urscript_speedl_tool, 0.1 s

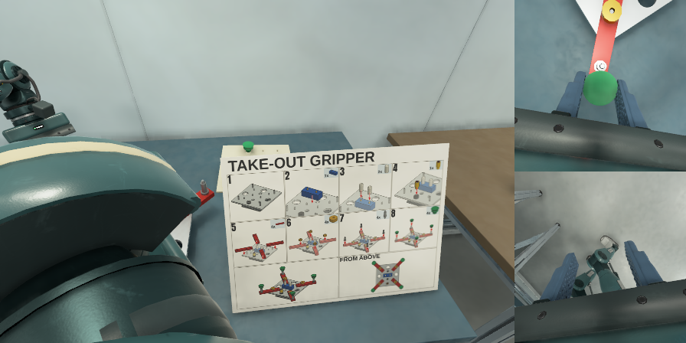R 485 357 -227, 0 100 0, -5 0 -100, 60. L -438 374 446, 31 91 -26, -64 0 -77, 37. Base. Head 50 40. Camera 524, 0 64 77, 100 0 0

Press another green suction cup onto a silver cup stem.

speedl(in_tool([0.000, 0.000, 0.000, 0.00, 0.00, 0.00]), a=5) # right
rq_move(115) # right
speedl(in_tool([0.018, -0.002, 0.010, 0.00, 0.00, 0.00]), a=5) # left
rq_move(254) # left
set_base([0.000, 0.000, 0.00])
set_head([0.00, 0.00])
